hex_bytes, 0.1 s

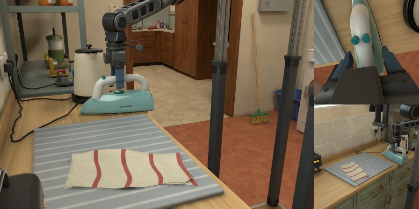R -151 256 1074, 0 100 0, -34 0 94, 70. Camera 370, 0 30 95, 100 0 0

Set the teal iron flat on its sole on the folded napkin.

7F97F7806800800800411
